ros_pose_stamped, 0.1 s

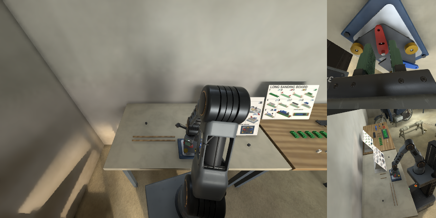R 356 -120 950, 0 0 -100, 71 -70 1, 29. Base. Camera 19 145 1615, 71 -19 -68, -26 -97 0
pose: {position: {x: 0.3561, y: -0.1203, z: 0.9504}, orientation: {x: 0.923, y: 0.385, z: 0.001, w: 0.003}}
gripper: {position: 0.0292}
base: {forward: 0.0000, left: 0.0000, turn_left: 0.000}

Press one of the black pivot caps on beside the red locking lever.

pose: {position: {x: 0.3856, y: -0.0951, z: 0.9593}, orientation: {x: 0.932, y: 0.361, z: 0.001, w: 0.003}}
gripper: {position: 0.0322}
